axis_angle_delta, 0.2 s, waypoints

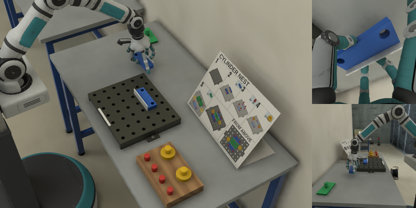R 687 -36 70, 18 0 -98, 98 0 18, 49, tips 0 -34 147, 99 -32 140, 17 26 146, -17 26 146, -100 -33 140. Base. Camera -126 -1420 1372, 38 59 -71, 84 -54 0

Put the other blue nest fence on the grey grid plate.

position: -3.5 -3.1 2.6; rotation: 0.24 0.73 -0.64 0.8; gripper: 3.4; thumb: 0.0 2.8 -1.4; index: -0.6 0.2 0.4; middle: -1.0 -2.1 -1.1; ring: 0.9 -2.0 -1.0; little: 0.4 0.2 0.3
base: 0.0 0.0 0.0
